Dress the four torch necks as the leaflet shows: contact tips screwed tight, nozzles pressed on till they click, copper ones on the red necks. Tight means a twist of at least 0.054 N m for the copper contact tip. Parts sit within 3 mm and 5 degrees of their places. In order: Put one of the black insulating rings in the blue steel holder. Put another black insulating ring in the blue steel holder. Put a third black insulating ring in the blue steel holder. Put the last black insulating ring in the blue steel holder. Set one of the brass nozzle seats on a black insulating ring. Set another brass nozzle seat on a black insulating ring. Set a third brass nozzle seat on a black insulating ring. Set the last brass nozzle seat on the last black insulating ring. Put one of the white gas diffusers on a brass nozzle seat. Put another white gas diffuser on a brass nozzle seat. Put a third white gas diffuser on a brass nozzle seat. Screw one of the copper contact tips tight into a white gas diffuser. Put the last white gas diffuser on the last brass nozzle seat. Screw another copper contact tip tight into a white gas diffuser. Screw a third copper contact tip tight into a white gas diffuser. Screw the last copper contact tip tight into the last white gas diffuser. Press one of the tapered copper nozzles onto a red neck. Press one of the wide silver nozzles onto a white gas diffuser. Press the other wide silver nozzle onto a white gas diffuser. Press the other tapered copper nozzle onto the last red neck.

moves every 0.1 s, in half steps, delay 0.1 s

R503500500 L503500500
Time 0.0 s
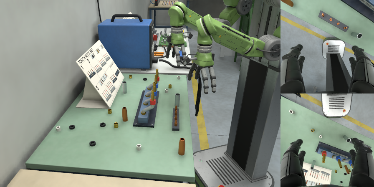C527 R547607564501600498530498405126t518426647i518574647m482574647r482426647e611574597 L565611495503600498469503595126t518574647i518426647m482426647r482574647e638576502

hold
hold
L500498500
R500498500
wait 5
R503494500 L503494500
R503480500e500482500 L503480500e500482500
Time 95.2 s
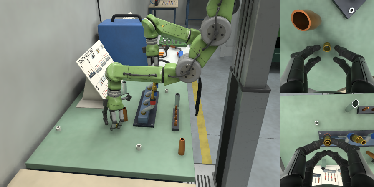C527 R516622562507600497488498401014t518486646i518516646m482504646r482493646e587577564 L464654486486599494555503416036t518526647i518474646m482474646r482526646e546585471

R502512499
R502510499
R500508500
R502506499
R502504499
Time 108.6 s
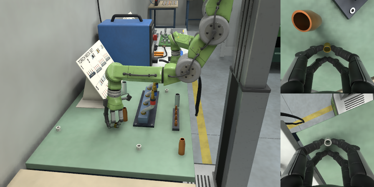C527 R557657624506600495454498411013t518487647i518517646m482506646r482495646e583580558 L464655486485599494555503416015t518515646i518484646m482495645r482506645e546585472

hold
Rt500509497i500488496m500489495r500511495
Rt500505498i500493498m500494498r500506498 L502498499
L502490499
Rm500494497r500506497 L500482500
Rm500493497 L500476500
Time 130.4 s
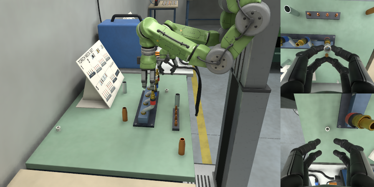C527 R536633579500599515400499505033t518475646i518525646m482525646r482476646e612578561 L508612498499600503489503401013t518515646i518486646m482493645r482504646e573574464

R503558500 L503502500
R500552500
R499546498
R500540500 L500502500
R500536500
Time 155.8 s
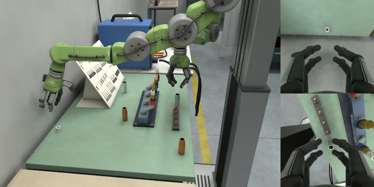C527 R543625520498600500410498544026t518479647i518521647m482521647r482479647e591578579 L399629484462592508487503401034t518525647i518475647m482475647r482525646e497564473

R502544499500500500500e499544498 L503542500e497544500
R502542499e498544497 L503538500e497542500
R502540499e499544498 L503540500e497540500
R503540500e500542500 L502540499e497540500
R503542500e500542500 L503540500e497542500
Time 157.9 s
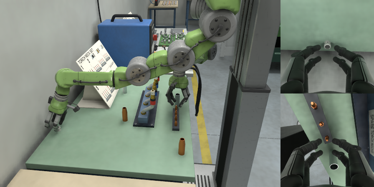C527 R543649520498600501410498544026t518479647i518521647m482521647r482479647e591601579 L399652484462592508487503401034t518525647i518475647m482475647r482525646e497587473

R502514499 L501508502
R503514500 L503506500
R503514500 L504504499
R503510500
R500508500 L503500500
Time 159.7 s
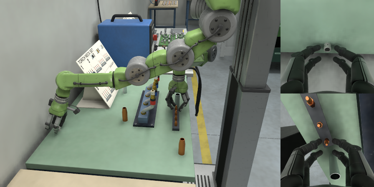C527 R543654519498600500410498544026t518479647i518521647m482521647r482479647e591604579 L399654484462592508487503401034t518525647i518475647m482475647r482525646e497587473

Rt500506500i500495500r500505500 Lt500495500i500505500m500506500
Rt500506500i500495500m500494500r500506500 Lt500495500i500505500m500506500r500495500
Rt500506500i500495500m500494500r500506500 Lt500495500i500505500m500506500r500495500
Rt500506500i500495500m500494500r500506500 Lt500495500i500505500m500506500r500495500
Rt500501500i500494500m500494500r500506500 Lt500495500i500505500m500506499r500495500
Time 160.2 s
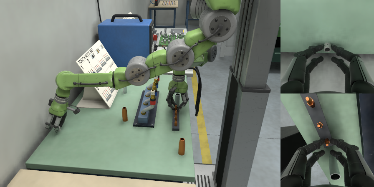C527 R543654519498600500410498544010t518488647i518514647m482513647r482487647e591604579 L399654484462592508487503401019t518517647i518482647m482484647r482518646e497587473

Rt500501499i500499500m500494500r500506500 Lt500495500i500506500m500506499r500495500
Rm500494500r500506500 Lt500500499i500501499m500506499r500495500
Rt500505498i500495498m500498499r500502499 Lm500505500r500495500
Rt500508497i500490496m500494496r500506496 Lt500500499i500500499m500504500r500495500
Rt500511496i500485494m500489494r500510494 Lm500504500r500495500
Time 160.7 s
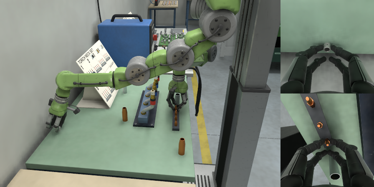C527 R543654519498600500410498544009t518488647i518513647m482507647r482493647e591604579 L399654484462592508487503401017t518516647i518483647m482492646r482511647e497587473

Rt500512495i500484493m500488494r500512494 Lt500500501m500504500r500495500
Lr500495500
Lt500497499i500505498m500504498r500496498
Lt500493497i500510496m500509495r500491495
Lt500490496i500514495m500513493r500488493
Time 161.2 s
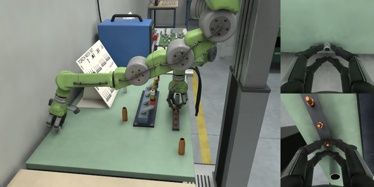C527 R543654519498600500410498544007t519489647i518512647m482506646r482494645e591604579 L399654484462592508487503401016t518516647i518484646m482494647r482507647e497587473

hold
Lr500488494
hold
R502492499e499494498 L503490500e497490500
R500480500e499480498 L503478500i500513495e497478500
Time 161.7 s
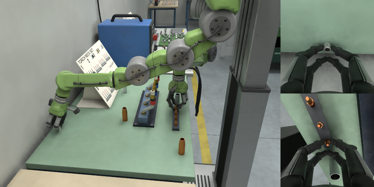C527 R543654519498600500410498544007t519489647i518512647m482506646r482494645e591603579 L399654484462592508487503401014t518515646i518485646m482495646r482506646e497586473

R501466502e502466499 L503466500e497464500
R503456500e500458500 L504456499e499456498
R503448500e499452498 L504446499e499454498
R503444500e499450498 L504442499e499454498
R503450500e499454498 L504450499e497452500
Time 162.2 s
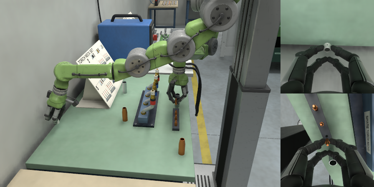C527 R543641520498600500410498544007t519489647i518512647m482506646r482494645e591592579 L399641484462592508487503401014t518515646i518485646m482495646r482506646e497576473

R502452499e498456497 L502452499e497450500
R502456499e499456498 L502454499e496452501
R502456499e499454498 L500452500e497452500
R502456499e500456497 L503454500e497454500
R500456500e500458497 L503454500e497454500
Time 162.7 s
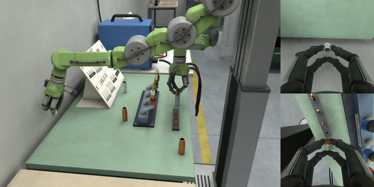C527 R543629519498600500410498544007t519489647i518512647m482506646r482494645e591579578 L399629484462592508487503401014t518515646i518485646m482495646r482506646e497563473

R501456502e500458497 L504456499e497454500
R503456500e499456498 L503454500e497454500
R503460500e499458498 L503460500e497454500
R502470499e500464500 L503470500e496454501
R502484499e500478500 L503484500
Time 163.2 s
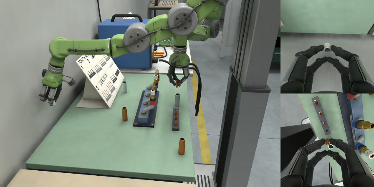C527 R543618519498600500410498544007t519489647i518512647m482506646r482494645e591568578 L399619484462592508487503401014t518515646i518485646m482495646r482506646e497551473

R503496500
hold
hold
hold
R503498500 L504496499
R501494504 L510494500
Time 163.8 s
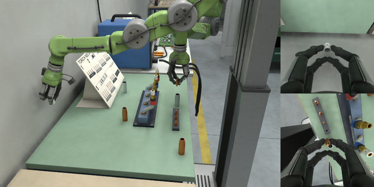C527 R543618520498600500410498544007t519489647i518512647m482506646r482494645e591567579 L399618484462592508487503401014t518515646i518485646m482495646r482506646e497550473

R500488510 L518494502
R498482514 L527492503
R493480517 L534492503
R492478523500504500500 L538492505
R491474528500510500500e511500495 L542492505
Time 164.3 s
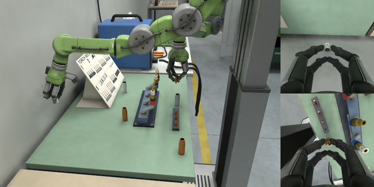C527 R541614523498600500410498544007t519489647i518512647m482506646r482494645e594565579 L405617485461592508487503401014t518515646i518485646m482495646r482506646e505558473

R490474531500518500500 L546492507
R488476535500522500500 L552492508
R485482545503526500500 L557490509
R484490550503532500500 L562488508
R483496549500534500500 L567488512
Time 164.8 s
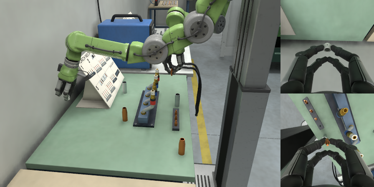C527 R537608533499600500421499561006t519489647i518512647m482506646r482494645e599564578 L419615487461592508487503401014t518515646i518485646m482495646r482506646e518568473

R482498547501534502500 L572486516
R482498547503534500500 L579486516
R480500548503534500500 L584486515
R481502550501534502500 L586484515
R482500551501534502500 L589484519
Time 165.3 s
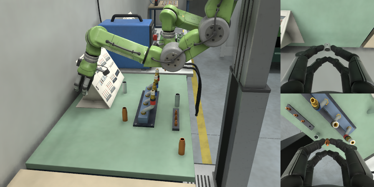C527 R531608547499600501445499583006t519489647i518512647m482506646r482494645e603564572 L439611492461592508487503401014t518515646i518485646m482495646r482506646e536575473

R482498551503530500500 L592490524
R481498550503524500500 L593496528
R483500546500520500500 L591498529
R487502541500516500500 L589496530
R491502533 L587498530
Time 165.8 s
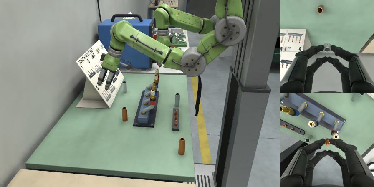C527 R526609560500600500467499594006t519489647i518512647m482506646r482494645e601564566 L464608499461592508487503401014t518515646i518485646m482495646r482506646e556579471

R494502523503504500500 L585500531
R498506514 L585500531
R499510506501500502500 L583500532
R501512502 L581500532
R501508502 L574500529
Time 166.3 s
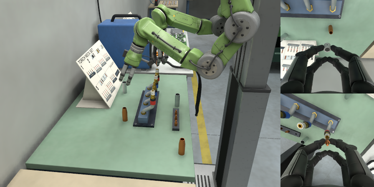C527 R525611565499600501469499595006t519489647i518512647m482506646r482494645e601565564 L486608508461592508487503401014t518515646i518485646m482495646r482506646e570580465

L567500526
R500500500 L560502524
L554504521
L549504522
L545502520
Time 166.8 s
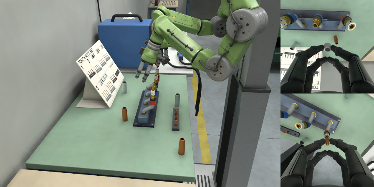C527 R525612565499600501469498595006t519489647i518512647m482506646r482494645e601565564 L503608515461592508487503401014t518515646i518485646m482495646r482506646e575579458

L540500519
L532500514
L527502511
L518508505
L509510503
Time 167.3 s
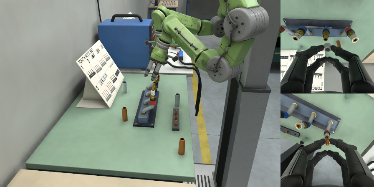C527 R525612565499600501469498595006t519489647i518512647m482506646r482494645e601565564 L512609519461592508487503401014t518515646i518485646m482495646r482506646e575579455

L504510502
L502508503
L502506503
hold
L500502500
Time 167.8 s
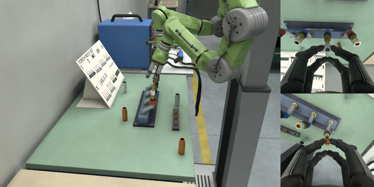C527 R525612565499600501469498595006t519489647i518512647m482506646r482494645e601565564 L513611520462592508487503401014t518515646i518485646m482495646r482506646e575580455

hold
hold
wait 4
R499500498
hold
hold
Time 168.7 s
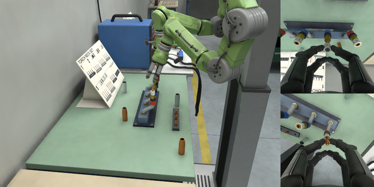C527 R525612565499600501469498595006t519489647i518512647m482506646r482494645e600565565 L513611520462592508487503401014t518515646i518485646m482495646r482506646e575580455

hold
L502502499
L502504496
L502506496
L500508497
L502510499
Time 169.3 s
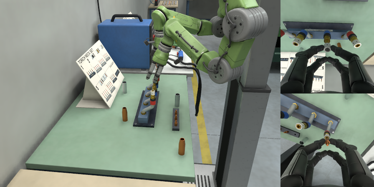C527 R525612565499600501469498595006t519489647i518512647m482506646r482494645e600565565 L513613519461592508487503401014t518515646i518485646m482495646r482506646e575580454

L502512499
L499512498
L499510498
L500510500
L502512499
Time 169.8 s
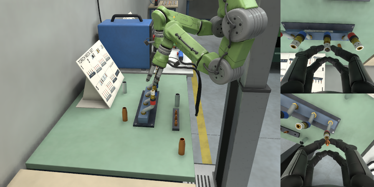C527 R525612565499600501469498595006t519489647i518512647m482506646r482494645e600565565 L513616520462592508487503401014t518515646i518485646m482495646r482506646e576580454

L502508499
L502504499
hold
hold
L500500497
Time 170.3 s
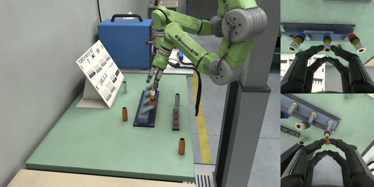C527 R525612565499600501469498595006t519489647i518512647m482506646r482494645e600565565 L513617520461592508487503401014t518515646i518485646m482495646r482506646e576581453

hold
Lt500494498i500510497m500509496r500491496
Lt500498499i500504499m500503499r500497499
Lt500501500i500499500m500499500r500501500
Lt500502500m500499500r500501500
Lt500502500i500499500m500498500r500502500
